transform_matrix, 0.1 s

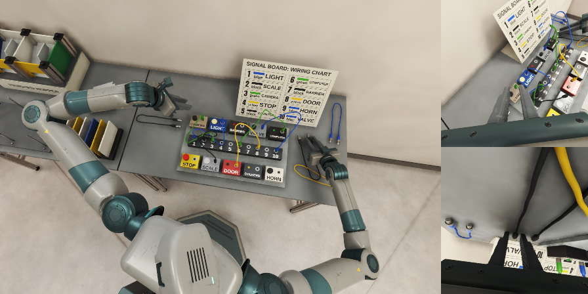R 774 -213 17, 64 51 -57, -62 78 0, 28. L 529 328 270, 52 -24 -82, -43 -90 -1, 24. Base. Camera 150 -52 1157, 30 17 -94, 50 -87 0
right matrix: -0.448 -0.622 0.642 0.774 -0.356 0.783 0.510 -0.213 -0.820 0.000 -0.572 0.017; gripper: 0.028
left matrix: 0.740 -0.427 0.520 0.529 -0.353 -0.904 -0.241 0.328 0.573 -0.005 -0.819 0.270; gripper: 0.024
base: 0.000 0.000 0.000

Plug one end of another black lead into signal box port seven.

right matrix: -0.449 -0.622 0.641 0.774 -0.356 0.783 0.510 -0.213 -0.819 0.001 -0.573 0.015; gripper: 0.000
left matrix: 0.740 -0.428 0.519 0.529 -0.353 -0.904 -0.241 0.328 0.572 -0.005 -0.820 0.269
